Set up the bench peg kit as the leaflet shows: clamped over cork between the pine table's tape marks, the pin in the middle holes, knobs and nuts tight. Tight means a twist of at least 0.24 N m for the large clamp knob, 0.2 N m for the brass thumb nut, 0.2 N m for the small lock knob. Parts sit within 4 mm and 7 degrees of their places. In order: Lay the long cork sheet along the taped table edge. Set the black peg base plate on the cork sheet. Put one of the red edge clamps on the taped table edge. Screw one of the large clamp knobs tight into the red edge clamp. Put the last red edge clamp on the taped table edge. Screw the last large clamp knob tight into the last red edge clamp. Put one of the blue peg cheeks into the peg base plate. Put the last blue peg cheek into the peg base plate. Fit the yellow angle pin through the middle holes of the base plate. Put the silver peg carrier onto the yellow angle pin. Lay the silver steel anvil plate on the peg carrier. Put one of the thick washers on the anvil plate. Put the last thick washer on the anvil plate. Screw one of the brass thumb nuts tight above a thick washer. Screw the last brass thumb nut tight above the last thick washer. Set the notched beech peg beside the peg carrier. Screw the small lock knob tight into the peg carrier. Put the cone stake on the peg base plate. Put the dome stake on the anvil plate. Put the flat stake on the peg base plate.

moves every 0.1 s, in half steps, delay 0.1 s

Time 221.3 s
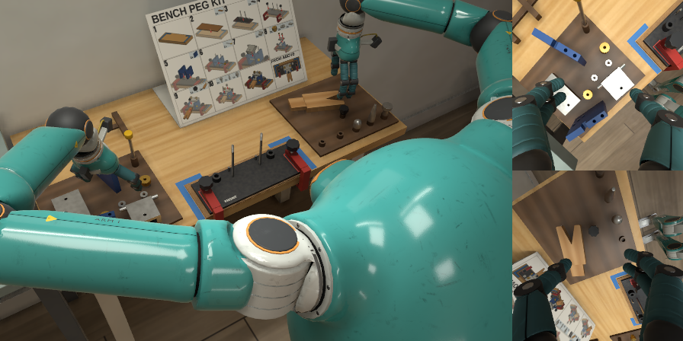C549 R557698498500600500518500402076t500453646i512546647m488546647e626641468 L429700413507595531595503468095t500557645i512445646m488445647e426620324

L487486476487542515500e502490504
L489486477486540512500e503486502
L489486477486538510500e504484505
L491486479487536508500
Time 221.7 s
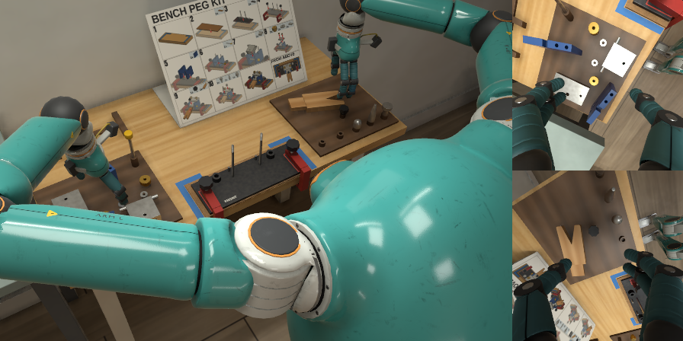C549 R557698498500600500518500402076t500453646i512546647m488546647e626641468 L427698408504598520581509442095t500557645i512445646m488445647e426617325

L491488481487532508500
L491486481488530506500
L493488483489528505500
L493490485492524504500e503488500
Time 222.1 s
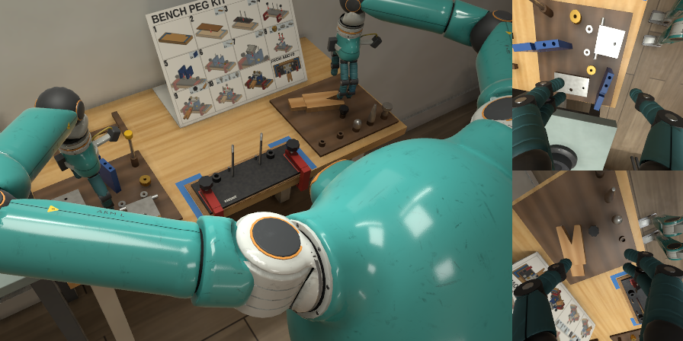C549 R557698498500600500518500402076t500453646i512546647m488546647e626641468 L424694403502600509560506420095t500557645i512445646m488445647e427615325

L495490487493520503500e503488502
L496490488492518501500e502492504
L497492490493516503500e502494501
L497496493494514501500e501496506
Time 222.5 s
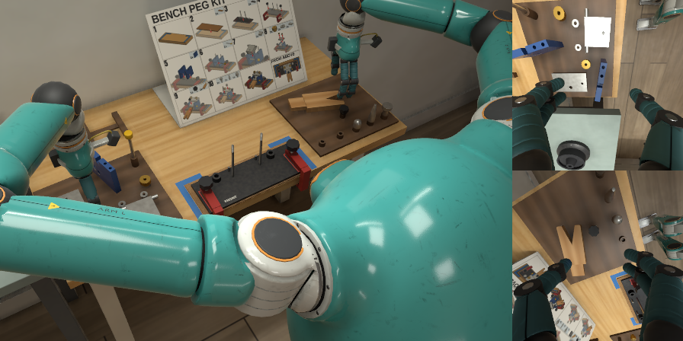C549 R557697498500600500518500402076t500453646i512546647m488546647e626641468 L423692400501600504547503412095t500557645i512445646m488445647e427613325

L497494493497510500500
L498496496497506500500
L498498496
hold
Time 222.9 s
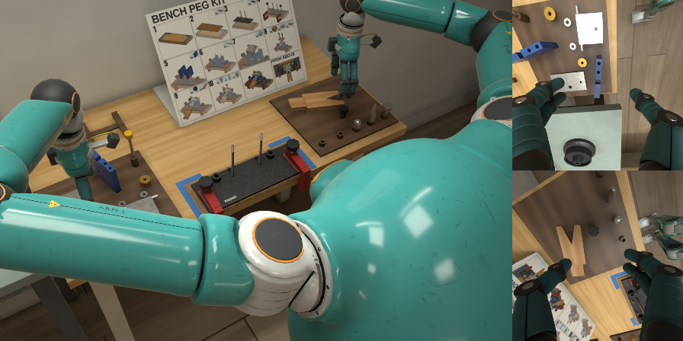C549 R557698498500600500518500402076t500453646i512546647m488546647e626641468 L422691398500600500539500408095t500557645i512445646m488445647e427612326

L500500500500502500500
hold
L500500500
L500502500t500495500i500504500m500503500
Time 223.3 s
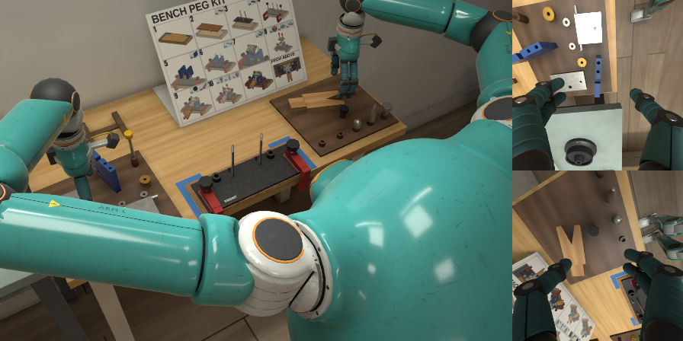C549 R557698498500600500518500402076t500453646i512546647m488546647e626641468 L422691398500600500537500407095t500557645i512445646m488445647e427612326

L500518500t500487500i500513500m500512500
L500536500500498500500t500487500
L500546500i500513500m500512500
L498544499i500512500m500512500
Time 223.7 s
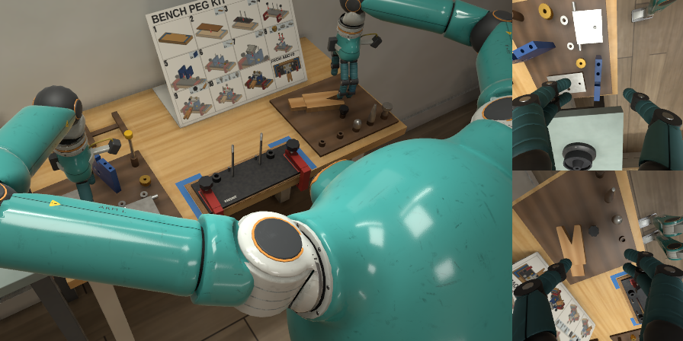C549 R557698498500600500518500402076t500453646i512546647m488546647e626641468 L422696398500600500538500408073t500545645i512456646m488455647e427613326

L497528500t500497500i500512500m500512500
Lt500496500i500512500m500512500
L502500501t500491500i500511500m500512500
Lt500488500i500505500m500505500
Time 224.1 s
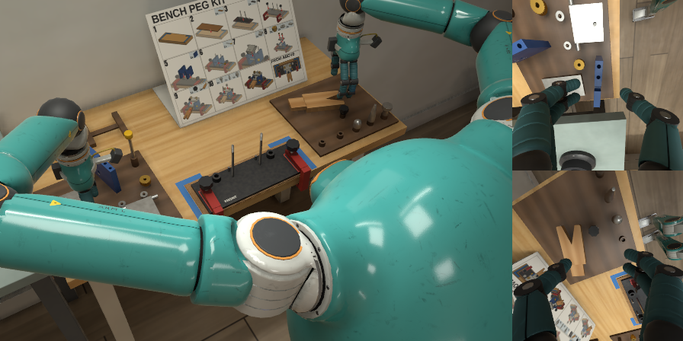C549 R557698498500600500518500402076t500453646i512546647m488546647e626641468 L422701398500600500538500408055t500541645i512469646m488468647e426616328

Lt500488500i500504500m500505500
Lt500499500
Lt500494498i500508498m500509498
Lt500496500i500501500m500501500
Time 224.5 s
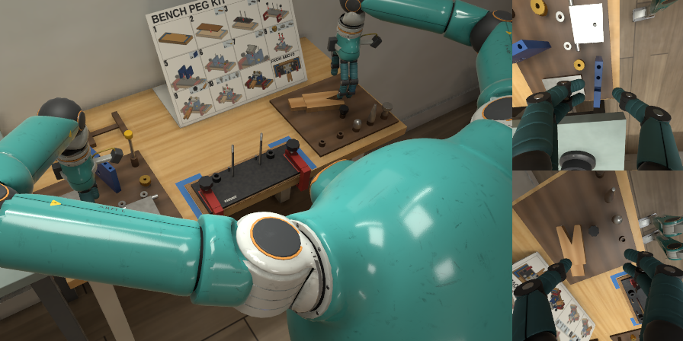C549 R557698498500600500518500402076t500453646i512546647m488546647e626641468 L422701398500600500538500408040t500531645i512474646m488474647e426616328

Lt500491499i500504500m500505499
Lt500499501i500497501m500497501
Lt500500501
hold
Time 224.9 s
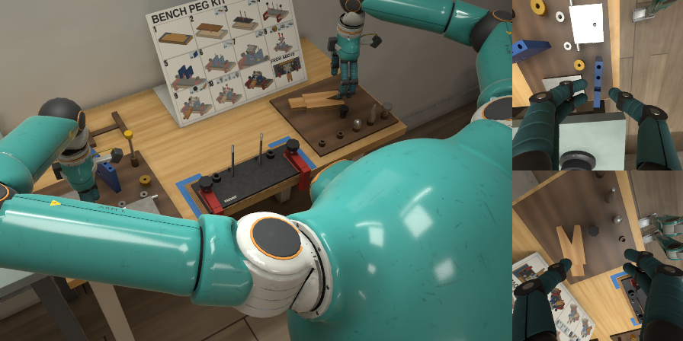C549 R557698498500600500518500402076t500453646i512546647m488546647e626641468 L422701398500600500538500408031t500525645i512477646m488477646e426616328

hold
L500524500
L500548500500500497500
L500560500
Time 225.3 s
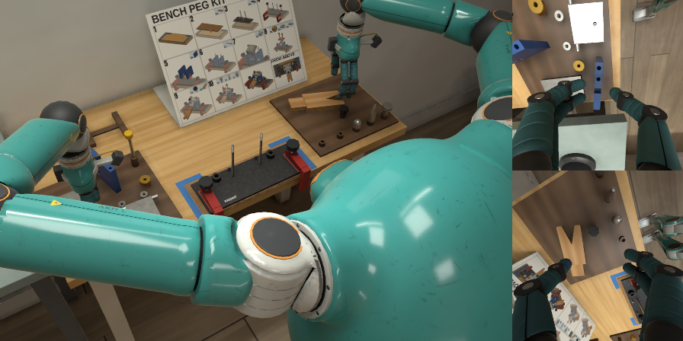C549 R558697498500600500518500402076t500453646i512546647m488546647e626641468 L422703398500600500538500408034t500526646i512475646m488475647e426616328

L502556501
L502542501
L500526500e500504507
L501512498
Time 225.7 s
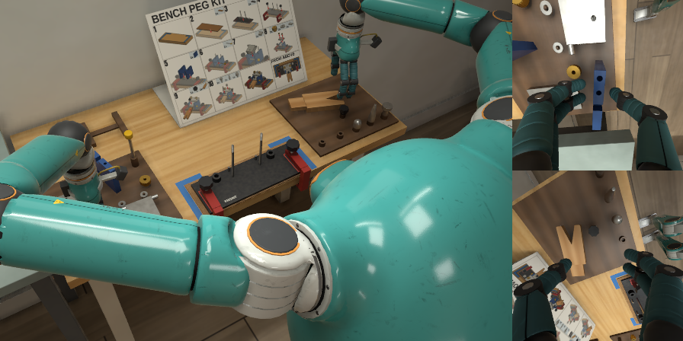C549 R557698498500600500518500402076t500453646i512546647m488546647e626641468 L423715398501600500538499408034t500526646i512475646m488475647e425621331

hold
hold
L498500499t500495500i500504500m500504500
Lt500494500m500505500
Lt500494500i500504500m500505500
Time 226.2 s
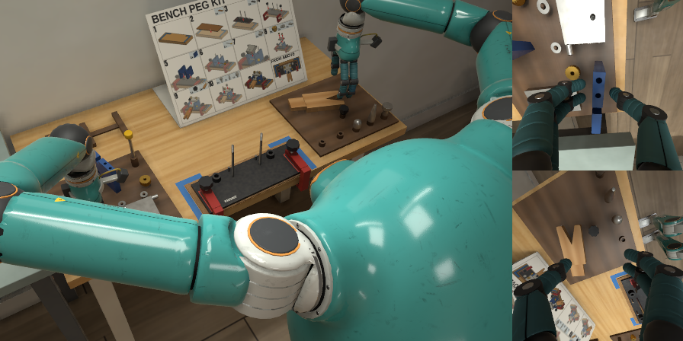C549 R557698498500600500518500402076t500453646i512546647m488546647e626641468 L423716398501600500538500408033t500525646i512475646m488475647e425621332

Lt500494500i500504500m500505500
Lt500494500i500504500m500505500
Lt500494500i500504500m500505500
Lt500494500i500504500m500505500
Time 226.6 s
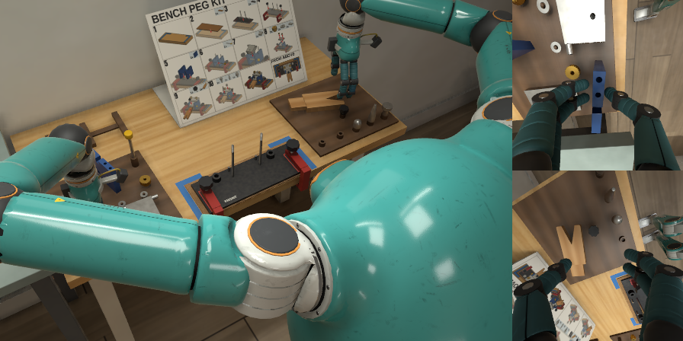C549 R557698498500600500518500402076t500453646i512546647m488546647e626641468 L423716398501600500538500408019t500518646i512480646m488481647e425621332

Lt500494500i500504500m500505500
Lt500497500i500504500m500505500
Lt500500499i500504500m500501499
Lt500492497i500504499m500506498
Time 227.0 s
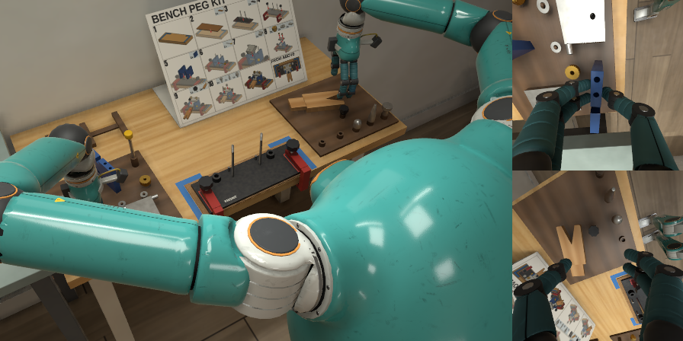C549 R557698498500600500518500402076t500453646i512546647m488546647e626641468 L423716397501600500538500408011t500513646i512484646m488485647e425621332

Lt500480490i500512495m500514494
Lt500469483i500520491m500522490
Lt500468480i500523488m500526487
hold
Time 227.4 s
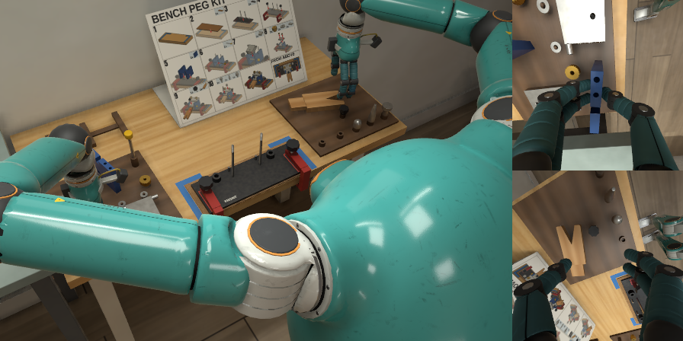C549 R557698498500600500518500402076t500453646i512546647m488546647e626641468 L423716398501600500538500408008t500511645i512486646m488486647e425621332

L502496501t500470481
L507476505
L515454510500498500500
L531444519500484500500
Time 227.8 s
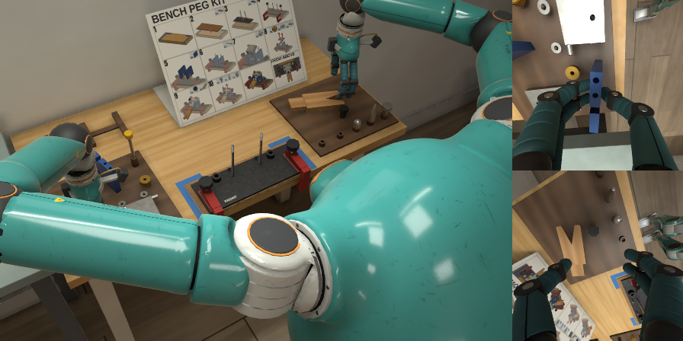C549 R557698498500600500518500402076t500453646i512546647m488546647e626641468 L423714398501600500538499408007t500510645i512486646m488486647e425620332

L548442529500468500500
L563436540500456500500
L572432546500452500500e512466538
L580428549500450500500e517462549
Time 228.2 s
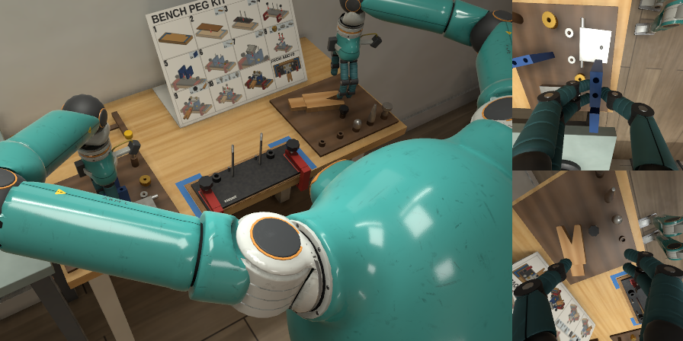C549 R557697498500600500518500402076t500453646i512546647m488546647e626641468 L431703403501600500553499415007t500510645i512486646m488486647e427616334

L582428551499448502500
L582432551500448500500
L583440552502448501500
L583448552502448501500e533466565
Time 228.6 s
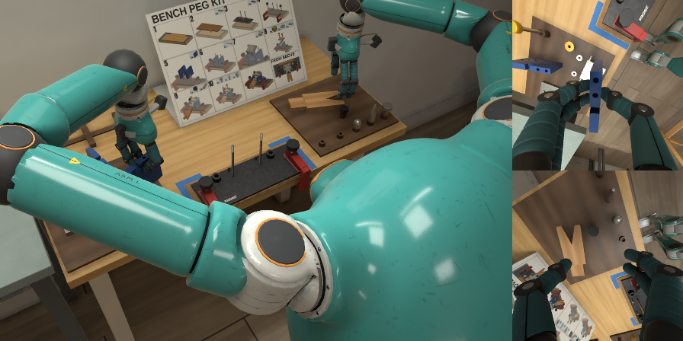C549 R557697498500600500518500402076t500453646i512546647m488546647e626641468 L448688414501600500581499441007t500510645i512486646m488486647e431608345

L585456553500448500500e539466569
L588466555500448500500e544472573
L593476559502448501500e550478577
L598490562500448500500e559484583
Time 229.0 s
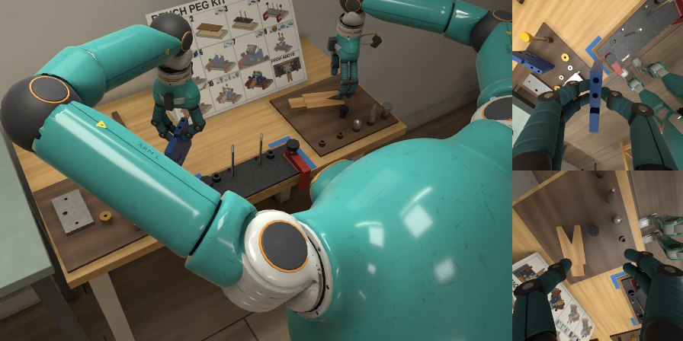C549 R557697498500600500518500402076t500453646i512546647m488546647e626641468 L469677427500600500598500481007t500510645i512486646m488486647e439601360

L596500561501450498500e564490582
L598510562503448500500e569496579
L598514562502448501500e576502576
L588514555502450501500e575506568
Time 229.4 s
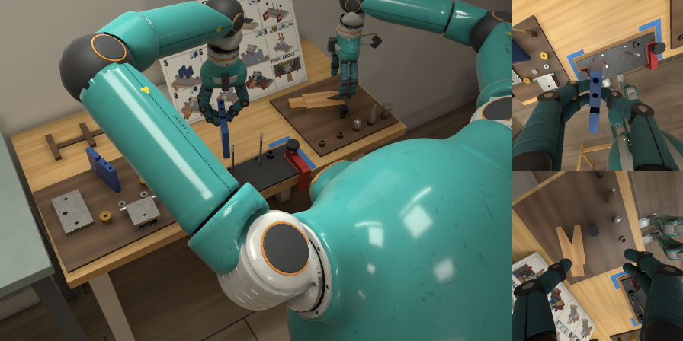C549 R557698498500600500518500402076t500453646i512546647m488546647e626641468 L491677440500600499598500520007t500510645i512486646m488486647e453599379

L575518546503452500500e565508553
L556522535503468500500e552512541
L540522526503486500500e538512529
L521516512
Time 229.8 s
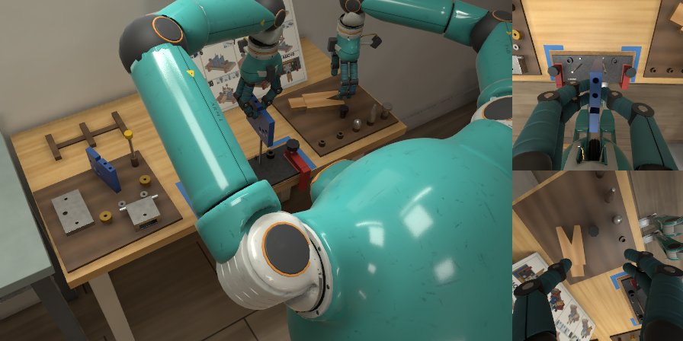C549 R558698498500600500518500402076t500453646i512546647m488546647e626641468 L507681451500600500586500550007t500510645i512486646m488486647e468601391

hold
L500498500
hold
L500500500498500499500
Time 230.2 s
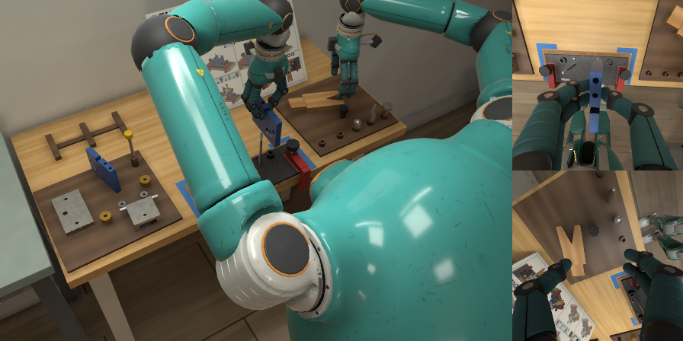C549 R557697498500600500518500402076t500453646i512546647m488546647e626641468 L510683453500600500585500552007t500510645i512486646m488486647e470602393

L501504498494500501500
L501508498492500501500
L501508498492500501500t500471482i500524488m500527487
L500508500493500500500
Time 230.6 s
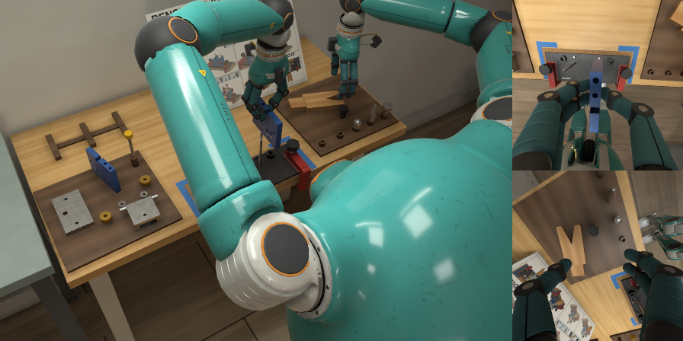C549 R557698498500600500518500402076t500453646i512546647m488546647e626641468 L510685452500600497585502552007t500510645i512486646m488486647e471604394

L500510500
L500510500
L500510500
L500510500
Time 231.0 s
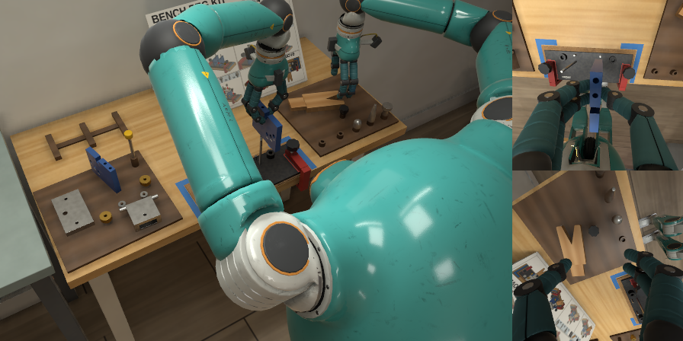C549 R557698498500600500518500402076t500453646i512546647m488546647e626641468 L510687452500600494585504552007t500510645i512486646m488486647e472606396

L500510500
L500508500
L500510500
L500508500
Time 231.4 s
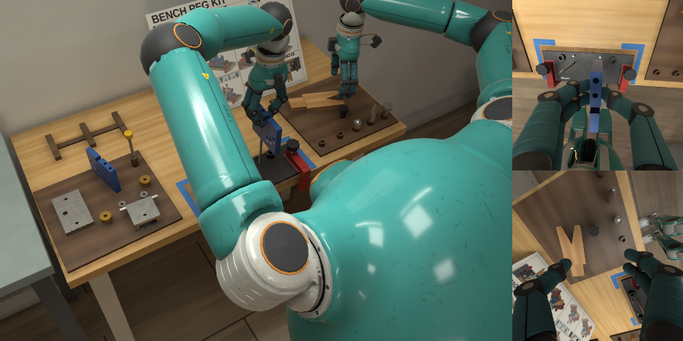C549 R557698498500600500518500402076t500453646i512546647m488546647e626641468 L510689452500600494585504552007t500510645i512486646m488486647e472607396

L500504500
hold
hold
hold
L500520500
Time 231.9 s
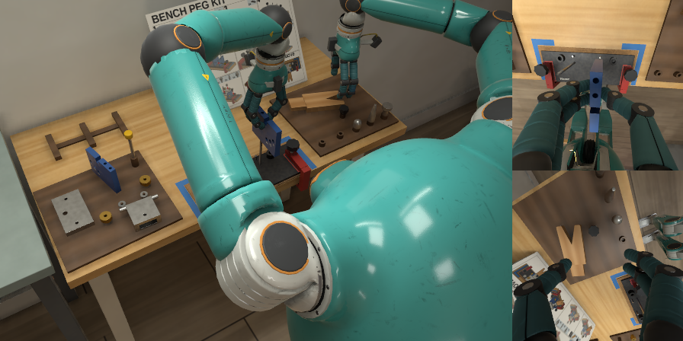C549 R557698498500600500518500402076t500453646i512546647m488546647e626641468 L510691452500600494585504552007t500510645i512486646m488486647e472608396

L500544500
L500558500
L499558502
L500556500
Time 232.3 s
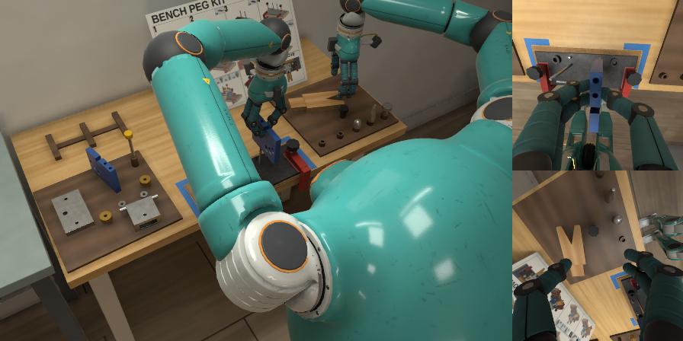C549 R557698498500600500518500402076t500453646i512546647m488546647e626641468 L510699452500600494586504552007t500510645i512486646m488486647e472612398

L500552500
L500538500
L500524500
L500516500
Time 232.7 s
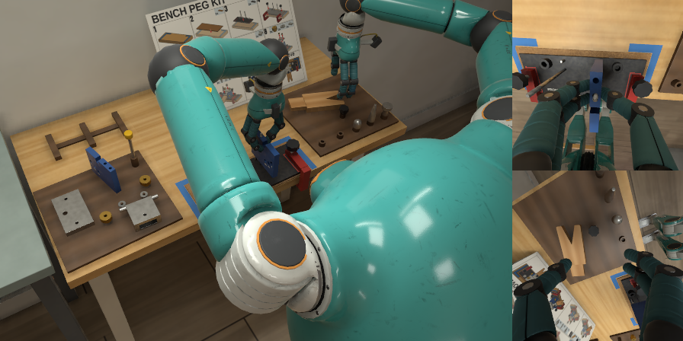C549 R557698498500600500518500402076t500453646i512546647m488546647e626641468 L510709452500600493585504552007t500510645i512486646m488486647e472619400

L500516500
L499516502
L499514502
L499508502
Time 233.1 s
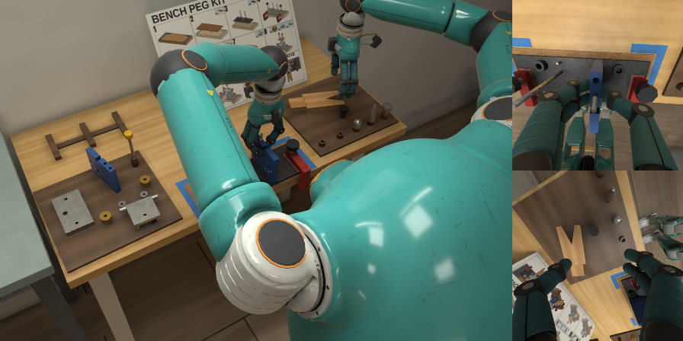C549 R557698498500600500518500402076t500453646i512546647m488546647e626641468 L510714452500600494585504552007t500510645i512486646m488486647e473622400

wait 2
Lt500478488i500519491m500521490
Lt500492497i500507498m500507498
Lt500501500i500499500m500499500
Lt500502500i500498500m500498500
L500500500t500503500i500497500m500497500
Lt500503500i500496500m500496500
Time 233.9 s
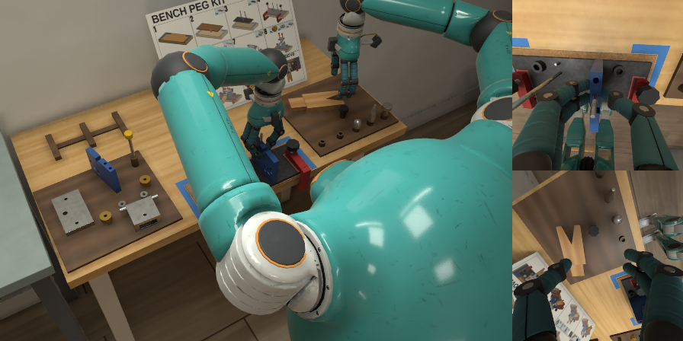C549 R557698498500600500518500402076t500453646i512546647m488546647e626641468 L510715452500600494585503552012t500513646i512484647m488484647e473622401

Lt500514500i500489500m500490500
Lt500512500i500491500m500492500
Li500495500m500495499
hold
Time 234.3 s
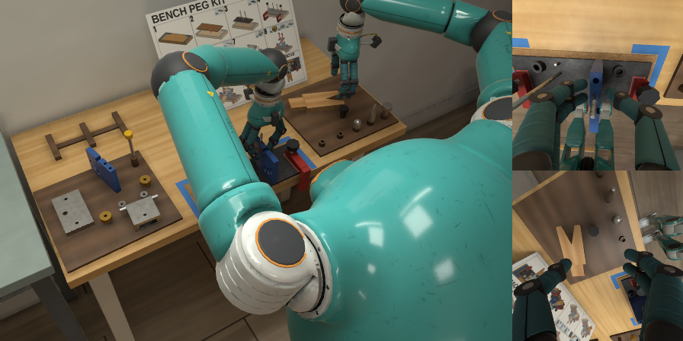C549 R557698498500600500518500402076t500453646i512546647m488546647e626641468 L510715452500600494585503552026t500521646i512478647m488478647e473622401

hold
hold
L500476500
L498450499
L493426500e495450487
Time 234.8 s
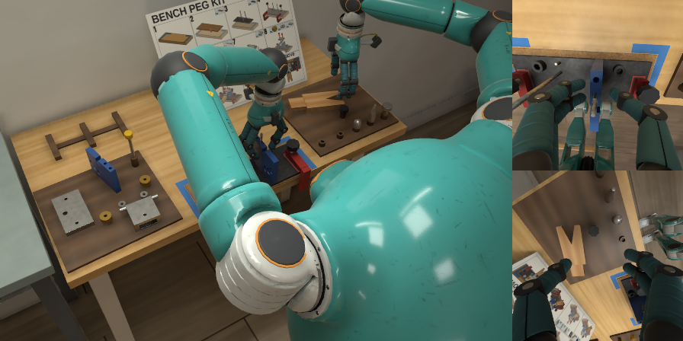C549 R557698498500600500518500402076t500453646i512546647m488546647e626641468 L510715452500600494585504552034t500526646i512475647m488475646e473621400

L486420495500496500500
L470436494502476501500
L453462491500454503500
L436480489500430503500
